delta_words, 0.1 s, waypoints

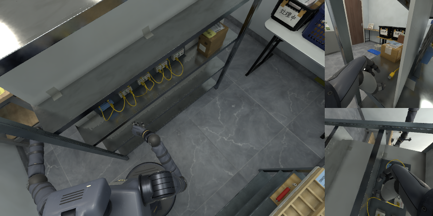R -244 1066 301, -11 58 81, -99 0 -14, 14, tips 15 26 125, 15 67 125, 6 44 74, -10 40 66, -21 39 60. L -739 1070 373, 67 71 21, 9 20 -98, 19, tips 15 -23 124, 15 -70 125, 6 -44 74, -10 -40 66, -21 -39 59. Base. Camera 2026, -7 93 36, 100 8 0

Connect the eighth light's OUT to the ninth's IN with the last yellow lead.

R left 1 near 1 tipaway 0 L right 53 down 17 away 27 cw 1 open 1t500500500i501500500m500500500 B501500500
